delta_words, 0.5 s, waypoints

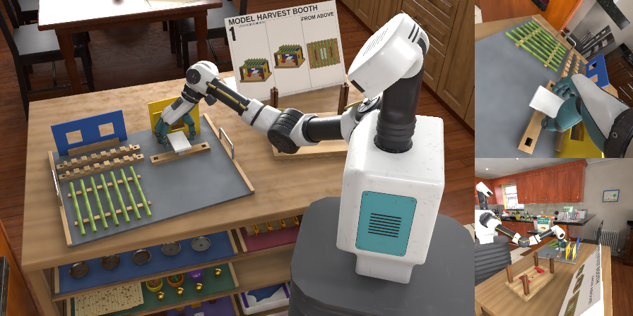R -198 1009 1305, 2 100 -3, -92 0 -38, 68, tips 15 6 124, 21 88 125, 4 88 125, -12 89 121, -28 90 109. Base. Camera 1076, -1 64 77, 100 2 0

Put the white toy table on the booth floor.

R left 2 up 2 cw 1 close 19t500510500i500490500m500490500r500489500l500491500 B500500501
